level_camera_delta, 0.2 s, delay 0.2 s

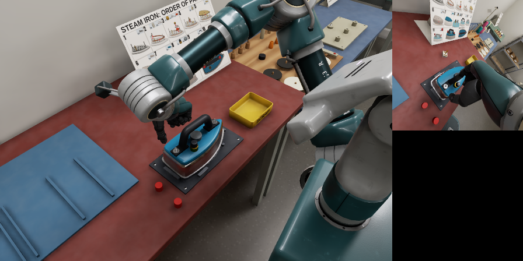R -68 521 495, 0 100 0, 32 0 95, 25, tips 15 19 125, 15 74 125, 7 44 74, -10 40 66, -22 39 60. Base. Camera 707, 0 72 69, 100 0 0

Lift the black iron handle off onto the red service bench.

R517498518500466501499t500499500i500500500m500500500l501500499 B500500500
